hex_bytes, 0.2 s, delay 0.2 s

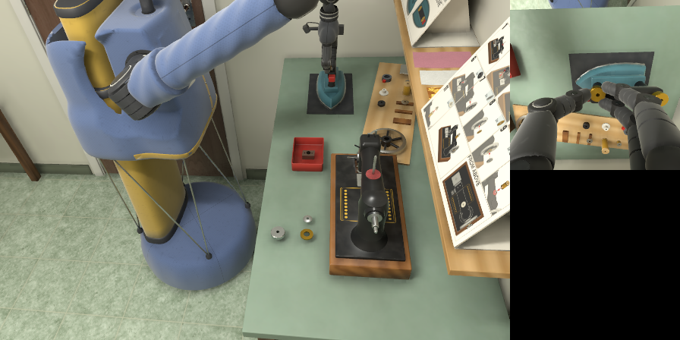R 177 866 1379, 0 100 0, 21 0 98, 14, tips 0 -18 174, 15 20 177, -15 17 177. Base. Camera 1801, -7 70 71, 100 9 0

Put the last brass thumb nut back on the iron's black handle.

8128007FA80F7FEC8BFFF800800800800800800800800800800800800
